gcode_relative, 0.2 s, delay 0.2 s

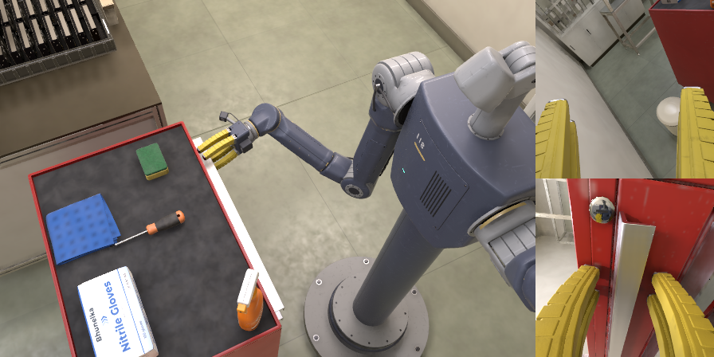R 506 -427 915, 96 26 -11, -11 -3 -99, 58. L 258 581 1205, 89 -24 -39, -41 -80 -43, 110. Camera 630 376 2095, -20 -49 -85, -93 36 1

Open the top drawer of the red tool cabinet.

T1 G91 G1 X0.0 Y0.0 Z0.0 A0.0 B0.0 C0.0 S0.0
